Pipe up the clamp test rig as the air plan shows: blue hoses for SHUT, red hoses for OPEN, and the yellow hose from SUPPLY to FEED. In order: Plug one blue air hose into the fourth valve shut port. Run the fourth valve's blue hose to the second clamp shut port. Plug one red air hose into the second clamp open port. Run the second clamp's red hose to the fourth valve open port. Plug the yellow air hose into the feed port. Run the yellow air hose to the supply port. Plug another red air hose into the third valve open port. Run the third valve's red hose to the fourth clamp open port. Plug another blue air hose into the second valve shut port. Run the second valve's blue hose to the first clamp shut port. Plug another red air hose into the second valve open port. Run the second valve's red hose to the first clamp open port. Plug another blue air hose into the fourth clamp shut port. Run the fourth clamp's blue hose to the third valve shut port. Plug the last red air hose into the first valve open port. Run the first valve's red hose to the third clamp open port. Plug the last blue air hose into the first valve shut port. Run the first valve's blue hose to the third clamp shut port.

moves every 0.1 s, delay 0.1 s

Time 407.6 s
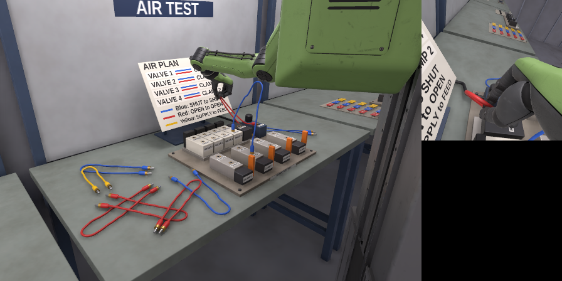C523 R511576551495595530589491545000t520540624i521553625m506533591r491532592e547532476

R502483496500505499500
R502486497500504499500
R502488498500503499500
R501490498499502499500
hold
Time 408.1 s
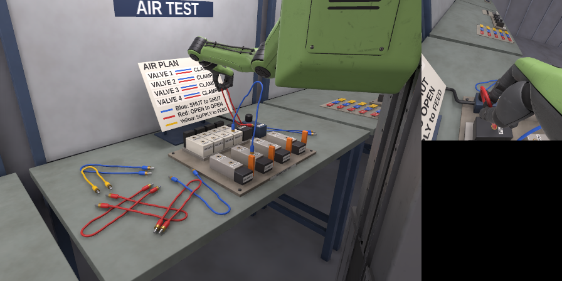C523 R512568550499595530593490537000t520540624i521553625m506533591r491532592e546529478

R500498499500501500500
hold
hold
hold
hold
R500495499e500495500
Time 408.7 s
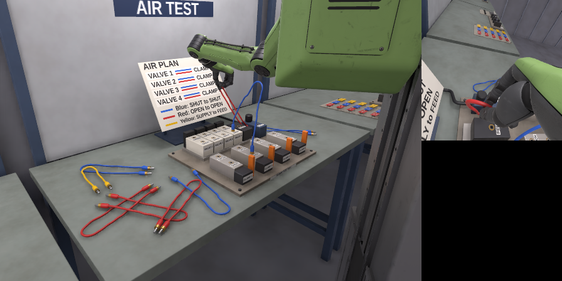C523 R513566549499596530593490535000t520539624i521553625m506533591r491532592e546528478

R500487499e500487500
R500479500e500480500
R500475500e500478501
R500476499e500479501
R500480499e500480500
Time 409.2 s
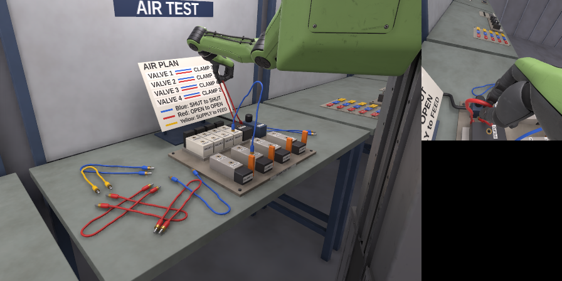C523 R513558549499596530593490535000t520540624i521553625m506533591r491532592e546521478

R500488500e500484499
hold
hold
hold
hold
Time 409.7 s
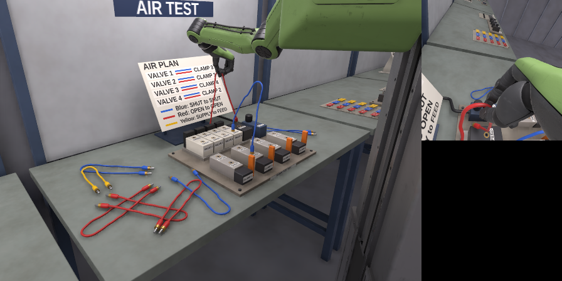C523 R513553549499596530593490535000t520539624i521553625m506533591r491532592e546515478

hold
hold
hold
hold
hold
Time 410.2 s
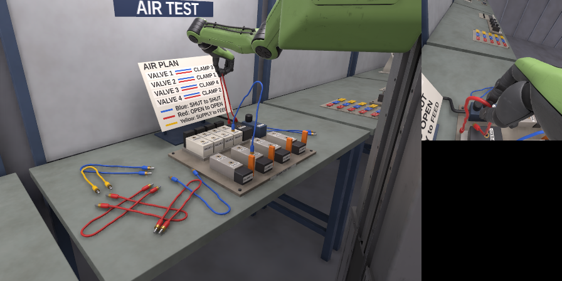C523 R513553549499596530593490535000t520539624i521553625m506533591r491532592e546515478

hold
hold
hold
hold
hold
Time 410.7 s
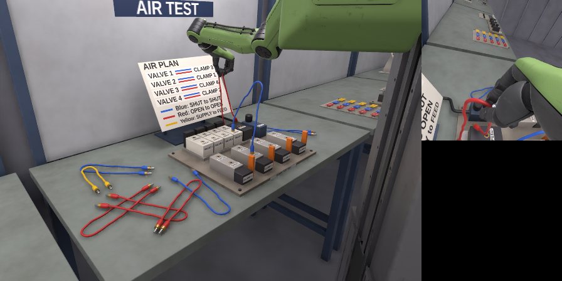C523 R513553549499596530593490535000t520539624i521553625m506533591r491532592e546515478

hold
R502495500501499499500
R503491500502498498500
R505487500502498497500
R506484500503498497500
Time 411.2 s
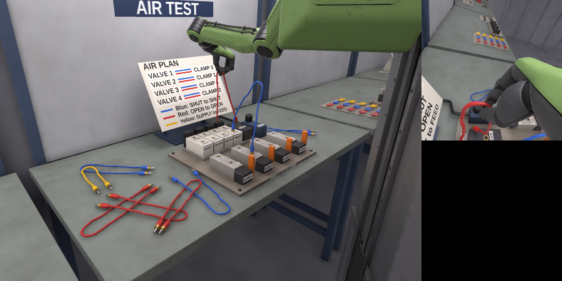C523 R513551549500595531592488537000t520539624i521553625m506533591r491532592e547514478

R507482500504497496500
R507482500504496496500
R506482500505495496500
R505481500505494496500
R505482500505494496500
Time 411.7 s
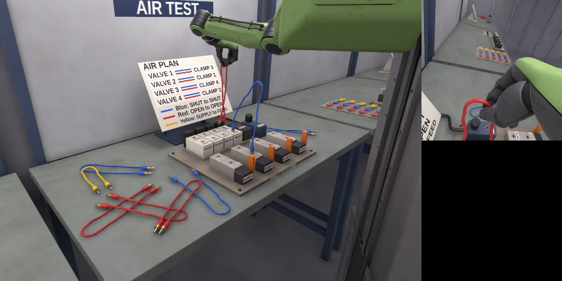C523 R517542550504592538589479541000t520539624i521553625m506533591r491532592e554512480

R505484500506495496500
R505485500506495496500
R505486500506495495500
R504486499506495495500
R502487497505494496500
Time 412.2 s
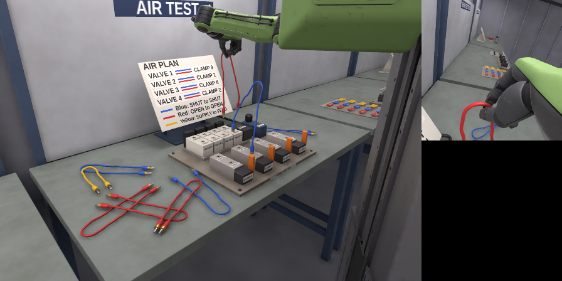C523 R520533551507587549582467547000t520539624i521553625m506533591r491532592e562507483

R498489494504493496500
R494490492504493497500
R490492490503493499500
R487495488501493501500
R486497487500493502500
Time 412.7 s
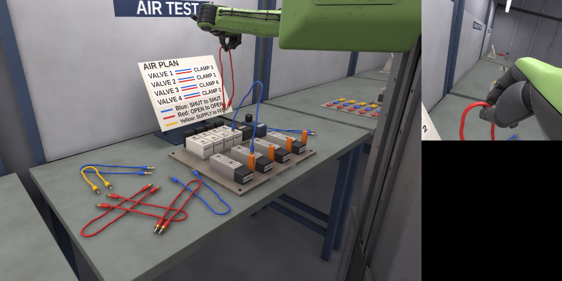C523 R518527547505582556573459554000t520539624i521553625m506533591r491532592e567503484

R485498486500493502500
R486499485500493502500
R487499485500493502500
R487500485499494502500
R487500485499494502500
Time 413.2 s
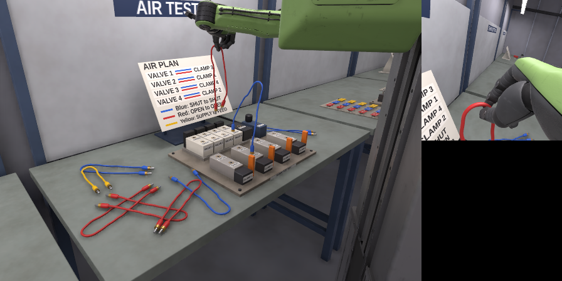C523 R510526540495582557567460563000t520539624i521553625m506533591r491532592e568504483

R486500485499493502500
R487501485499493502500
R487501484498494502500
R487500484497494502500
R486500485497494502500
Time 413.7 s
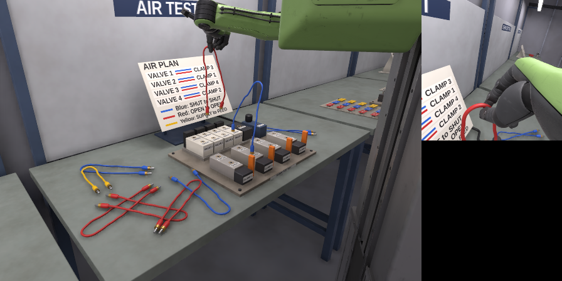C523 R503526531485583554560464572000t520539624i521553625m506533591r491532592e568507482

R486500486497494502500
R486500487497494502500
R486500486497494502500
R486500486496494501500
R486500486496494501500
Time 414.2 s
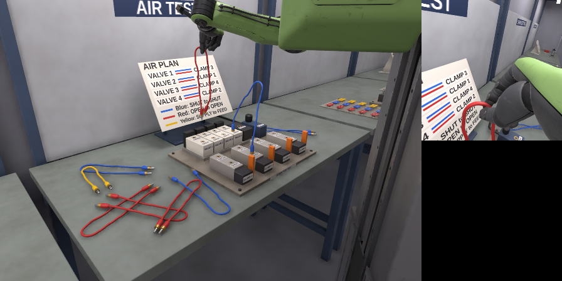C523 R495526523477585547553470580000t520539624i521553625m506533591r491532592e565511480

R487499488497495502500
R488499490497496501500
R490499492498496501500
R492500493498497501500
R495499496
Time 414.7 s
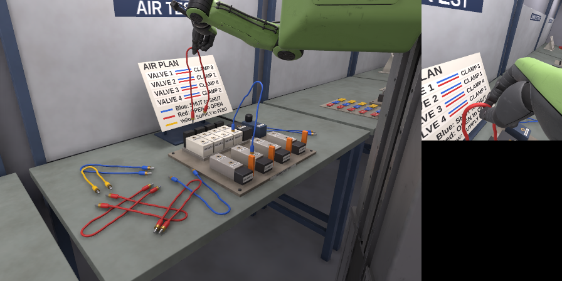C523 R488526517471587540546476586000t520539624i521553625m506533591r491532592e560516477

R498499499500499500500
hold
hold
hold
hold
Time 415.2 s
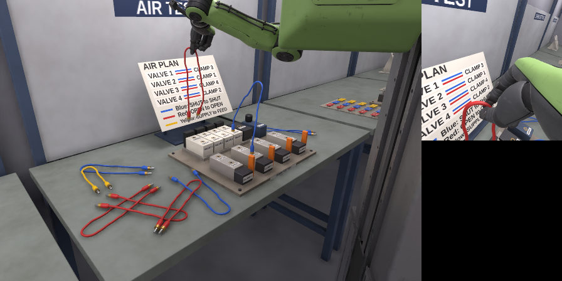C523 R487526516470587538544477587000t520539624i521553625m506533591r491532592e560517477

hold
hold
hold
hold
hold
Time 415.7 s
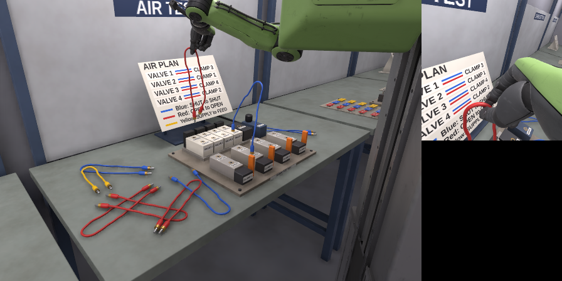C523 R487526516470587538544477587000t520539624i521553625m506533591r491532592e560517477

hold
hold
hold
hold
hold
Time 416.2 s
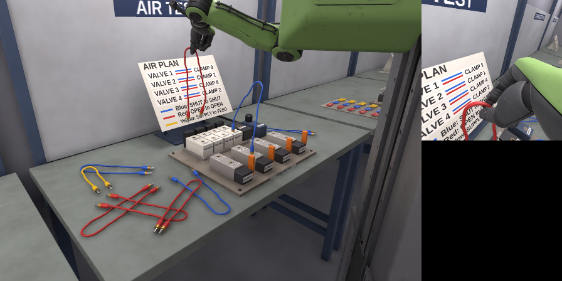C523 R487526516471587538544477587000t520539624i521553625m506533591r491532592e560517477

hold
hold
hold
hold
hold
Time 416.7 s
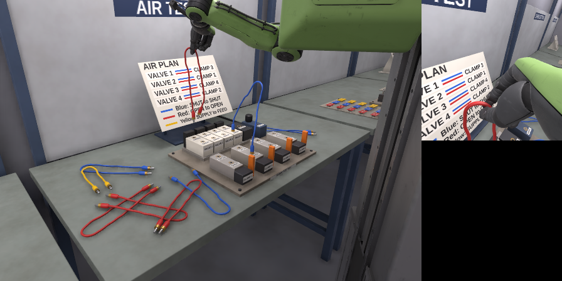C523 R487526516471587538544477587000t520539624i521553625m506533591r491532592e560517477

hold
hold
hold
hold
hold
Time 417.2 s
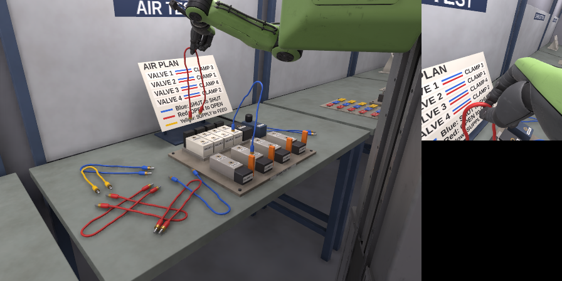C523 R487526516471587538544477587000t520539624i521553625m506533591r491532592e560517477

hold
hold
hold
hold
hold
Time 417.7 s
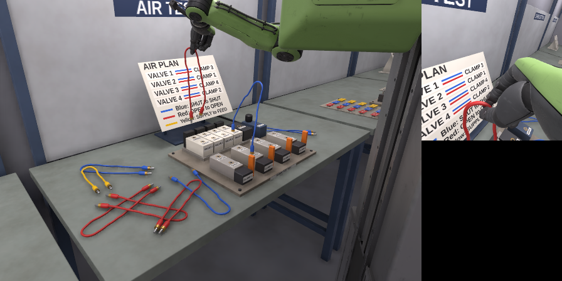C523 R487526516470587538544477587000t520539624i521553625m506533591r491532592e560517477

hold
hold
hold
hold
hold
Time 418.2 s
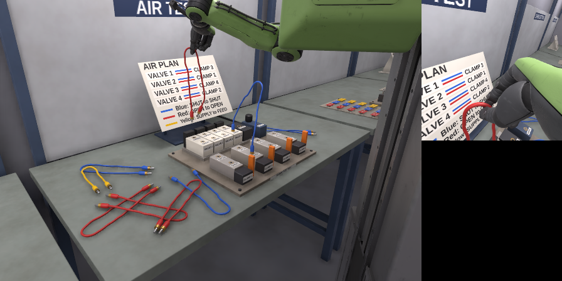C523 R487526516471587538544477587000t520539624i521553625m506533591r491532592e560517477

hold
hold
hold
hold
hold
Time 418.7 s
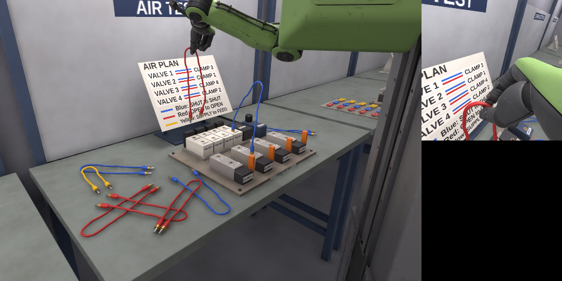C523 R487526516471587538544477587000t520539624i521553625m506533591r491532592e560517477

hold
hold
hold
hold
hold
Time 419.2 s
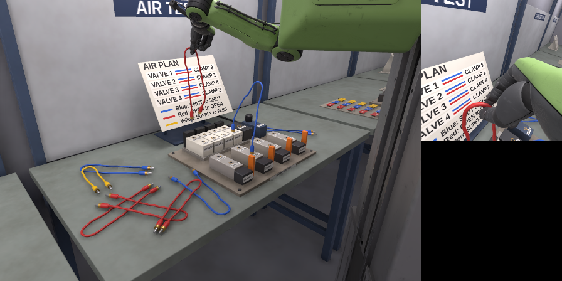C523 R487526516471587538544477587000t520539624i521553625m506533591r491532592e560517477

hold
hold
hold
hold
hold
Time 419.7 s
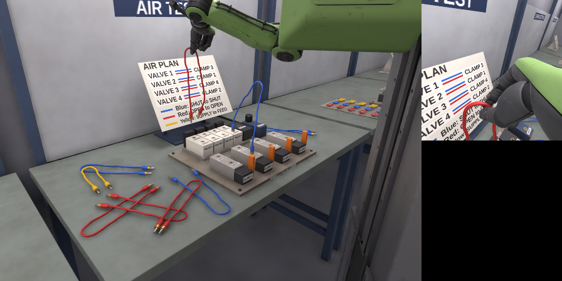C523 R487526516471587538544477587000t520539624i521553625m506533591r491532592e560517477

hold
hold
hold
hold
hold
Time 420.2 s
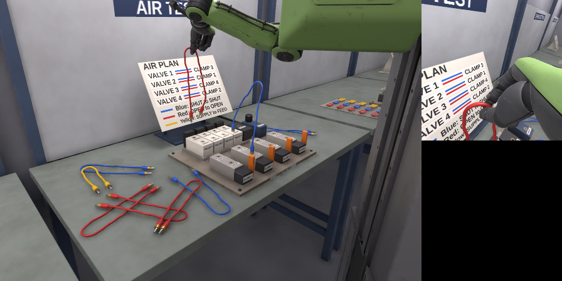C523 R487526516471587538544477587000t520539624i521553625m506533591r491532592e560517477

hold
hold
hold
hold
hold
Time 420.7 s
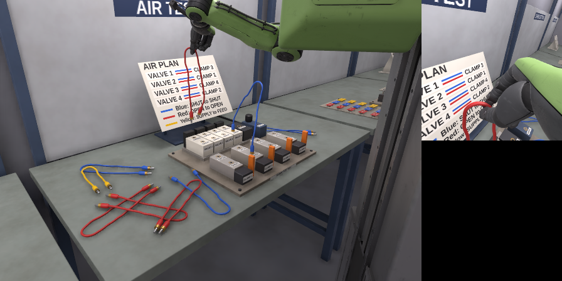C523 R487526516471587538544477587000t520539624i521553625m506533591r491532592e560517477

hold
hold
hold
hold
hold
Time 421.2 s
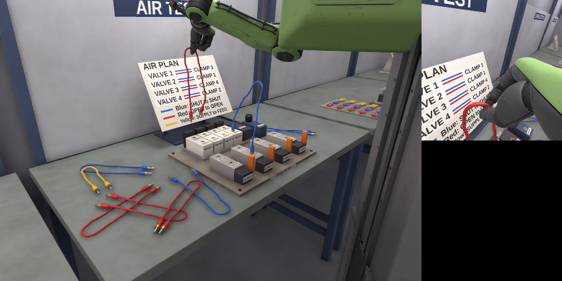C523 R487526516471587538544477587000t520539624i521553625m506533591r491532592e560517477

hold
hold
hold
hold
hold
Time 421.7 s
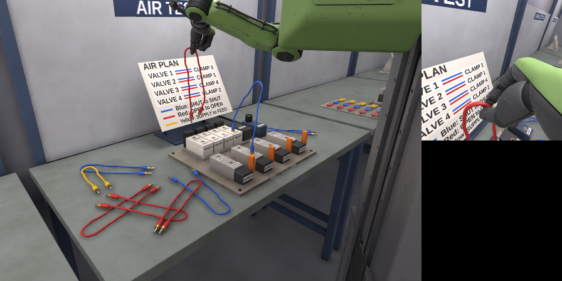C523 R487526516471587538544477587000t520539624i521553625m506533591r491532592e560517477

hold
hold
hold
hold
hold
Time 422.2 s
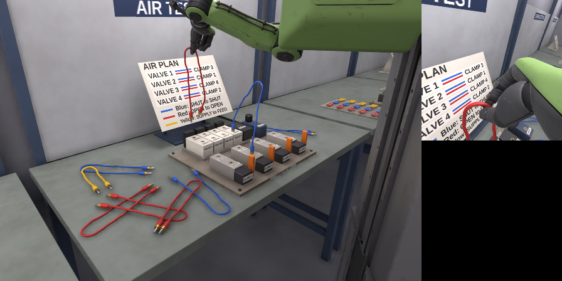C523 R487526516471587538544477587000t520539624i521553625m506533591r491532592e560517477

hold
hold
hold
hold
hold
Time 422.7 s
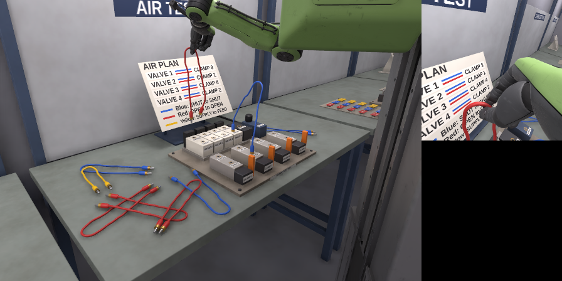C523 R487526516471587538544477587000t520539624i521553625m506533591r491532592e560517477

R500503496499500500500
R500507493
R501510491498500500500
R503512491498500500500
R505515492498501500500
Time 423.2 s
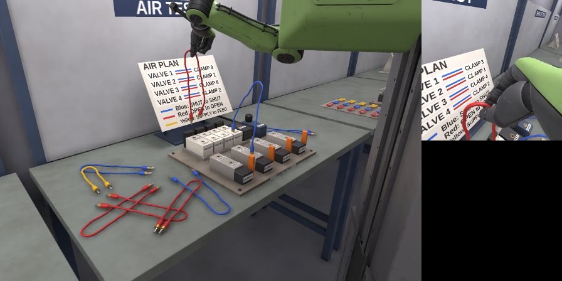C523 R487529514470588537544479587000t520539624i521553625m506533591r491532592e560518476

R507515494498502500500
R510513500499504500500
R513510506501506500500
R514507510502506499500
R514505512502507499500
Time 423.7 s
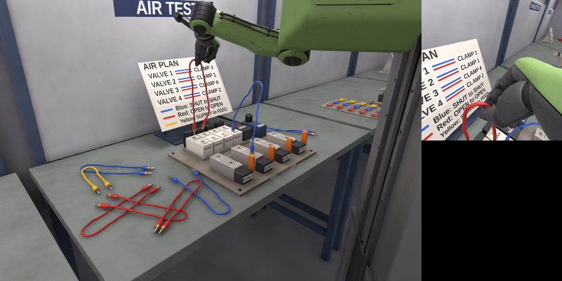C523 R492536513472589537549480585000t520539624i521553625m506533591r491532592e564519475

R513506513501508499500
R512506513501508500500
R512506513501508500500
R513507512501508500500
R513507512501508500500
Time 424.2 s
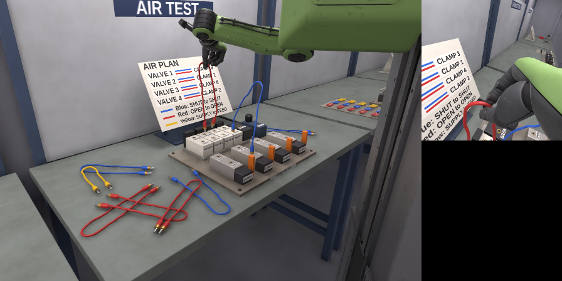C523 R499540520479588543561478576000t520539624i521553625m506533591r491532592e567517476

R513507512501508500500
R513508512501508499500
R513508511500507498500
R513508511500507498500
R513508511500507498500
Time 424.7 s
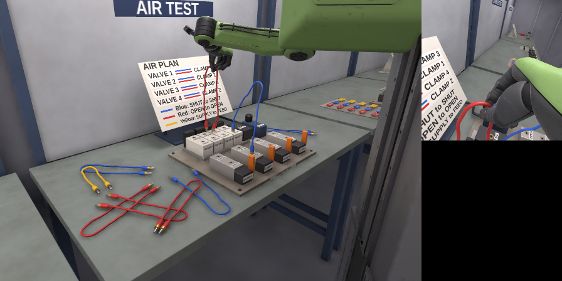C523 R507544527487588546571476566000t520540624i521553625m506533591r491532592e568516476

R514508510500506497500
R514508510500506497500
R513508511499507497500
R512508511499507498500
R512509511499508498500
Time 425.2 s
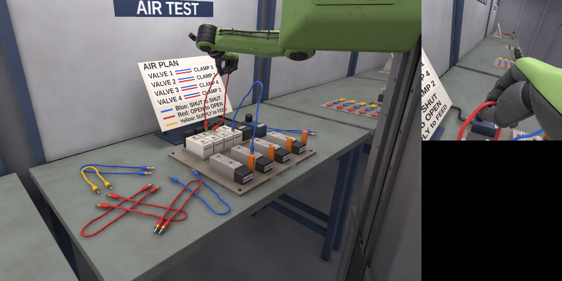C523 R514549533497588547577473557000t520540624i521553625m506533591r491532592e567516476

R512509511498508499500
R510509511498509500500
R508509511498509500500
R507509510497508500500
R506509509497508501500
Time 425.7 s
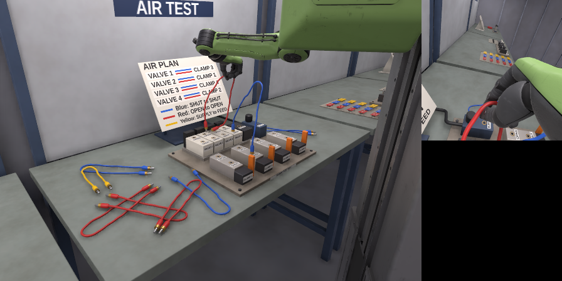C523 R520554540505590543585474545000t520540624i521553625m506533591r491532592e563517476

R505509507497508502500
R503509506497508502500
R502509504497507502500
R501509503497506502500
R500508502497505501500
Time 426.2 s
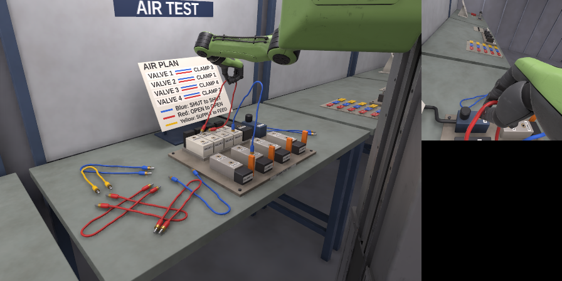C523 R523560543508593536592478534000t520539624i521553625m506533591r491532592e556519476

R500506501497504501500
R500506500498504501500
R499505499498504501500
R499503499
hold
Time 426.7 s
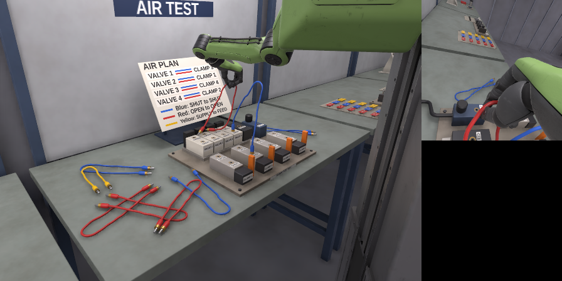C523 R523563544509595531595482527000t520539624i521553625m506533591r491532592e551519475

hold
hold
R502502501
R505506503500501500500
R507509505499501500500
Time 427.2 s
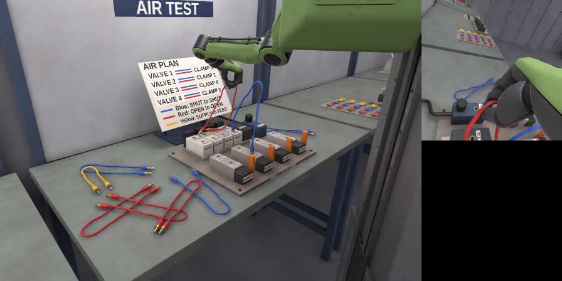C523 R523564544509595530595482526000t520540624i521553625m506533591r491532592e551519475

R509511507
R509512507
R509513506500500500500
R507514506500499501500
R505514508500498501500
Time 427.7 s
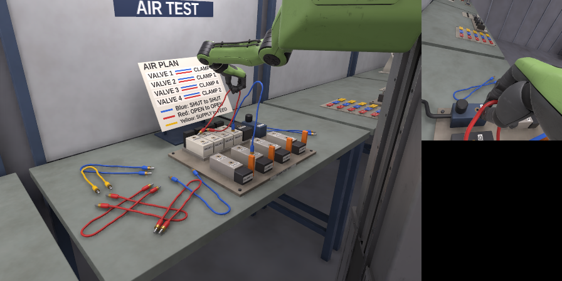C523 R527570547510595529595482525000t520539624i521553625m506533591r491532592e551520475

R502514509501496502500
R499514508502495503500
R499515507502495503500
R501516506501494502500
R502517504501493502500
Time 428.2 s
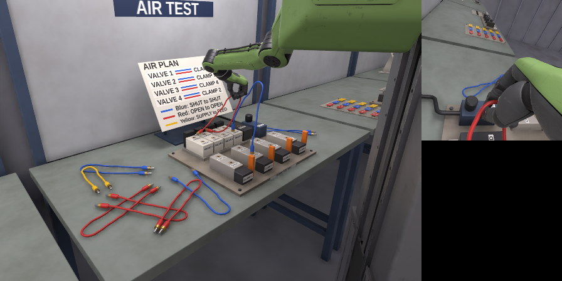C523 R528578552504595531594486532000t520540624i521553625m506533591r491532592e551521474

R502517503501493501500
R502517501501493501500
R501517501501492501500
R499516500500492502500
R497515499500492502500
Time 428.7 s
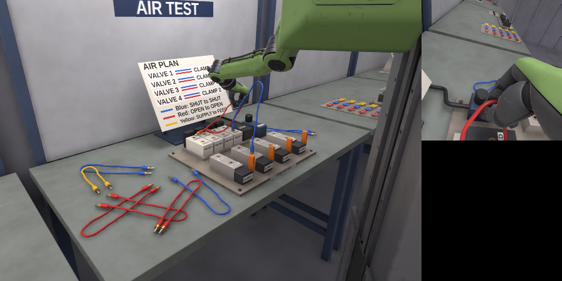C523 R529588554497595532589488545000t520540624i521553625m506533591r491532592e554523472

R494514497500492502500
R493514496500492502500
R493512496500492502500
R495509497500494502500i500498499
R495507497500495501500
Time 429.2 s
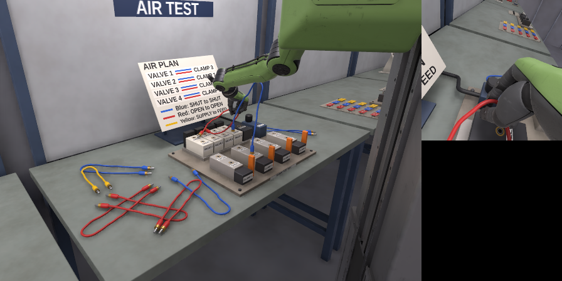C523 R526596552489594531581491557000t520540624i521553625m506533591r491532592e556526470

R495506497500495501500
R497504497
hold
hold
hold
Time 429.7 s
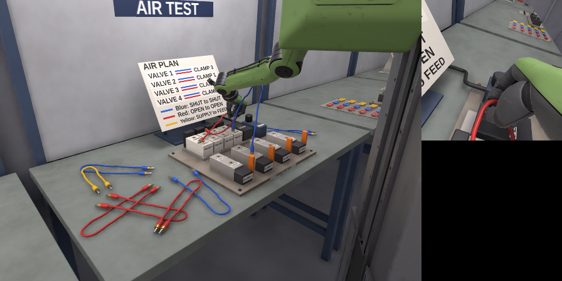C523 R525598551485594530578493563000t520540624i521553625m506533591r491532592e557527469

R495499499500500500500
R491497499499499501500
R488496498499498501500
R486496496499497501500
R485497495499497501500
